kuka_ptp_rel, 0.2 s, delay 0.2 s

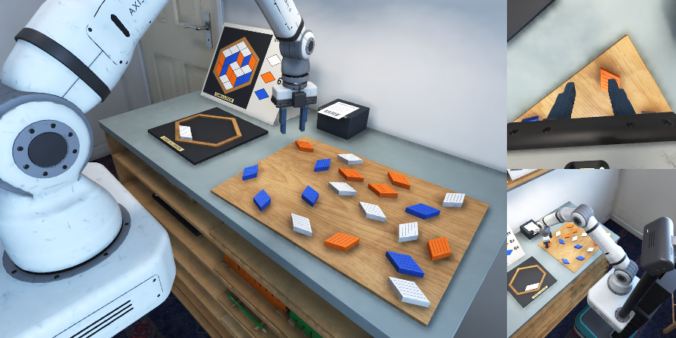R joints -10 49 87 0 44 -51, 661 110 71, 0 0 -100, 88 -48 0, 45. Torso joints 530. Base. Camera 36 -431 466, 55 63 -54, 74 -67 -2

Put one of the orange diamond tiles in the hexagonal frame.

PTP_REL {A1 0.71, A2 1.86, A3 -0.78, A4 0.01, A5 -1.08, A6 -0.72}
